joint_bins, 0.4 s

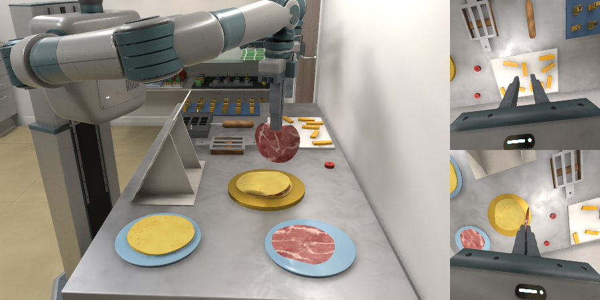R joints 99 14 -87 88 -82 95 -105, 612 8 152, 0 0 -100, 0 100 0, 3. L joints 99 59 -86 114 -82 98 -101, 534 331 142, 0 0 -100, -38 92 0, 31. Torso joints 655. Camera 913 -831 478, -43 81 -41, 89 46 -2

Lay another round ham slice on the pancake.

124 133 126 136 125 125 131 9 128 128 128 128 128 128 128 62 128
